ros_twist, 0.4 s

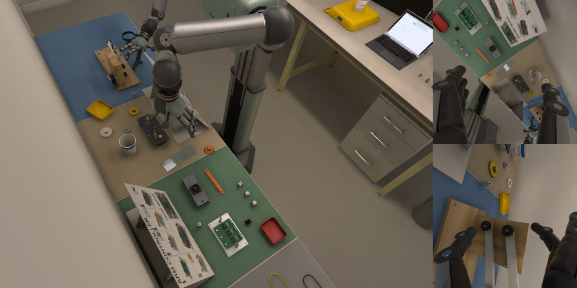R 435 -352 997, 78 49 -40, 31 25 92, 95, tips 0 -59 145, 23 102 129, 0 54 146, -23 102 129. L 559 363 1364, 0 0 -100, 77 -63 0, 126, tips 0 76 145, 23 -74 147, 0 -74 147, -23 -74 147. Base. Camera 801 884 2160, -35 -41 -84, -84 54 8

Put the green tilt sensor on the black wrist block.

right_twist: {linear: {x: 0.002, y: 0.039, z: -0.071}, angular: {x: -1.21, y: 0.29, z: 1.00}}
right_gripper: {position: 0.068}
right_thumb: {thumb_x: 0.000, thumb_y: 0.023, thumb_z: 0.001}
right_index: {index_x: 0.000, index_y: 0.000, index_z: 0.000}
right_middle: {middle_x: 0.000, middle_y: -0.034, middle_z: -0.028}
right_ring: {ring_x: 0.000, ring_y: 0.000, ring_z: 0.000}
left_twist: {linear: {x: 0.000, y: 0.001, z: 0.000}, angular: {x: 0.00, y: 0.00, z: 0.00}}
left_gripper: {position: 0.126}
left_thumb: {thumb_x: 0.000, thumb_y: 0.000, thumb_z: 0.000}
left_index: {index_x: 0.000, index_y: 0.000, index_z: 0.000}
left_middle: {middle_x: 0.000, middle_y: 0.000, middle_z: 0.000}
left_ring: {ring_x: 0.000, ring_y: 0.000, ring_z: 0.000}
cmd_vel: {linear: {x: 0.000, y: 0.000}, angular: {z: 0.000}}
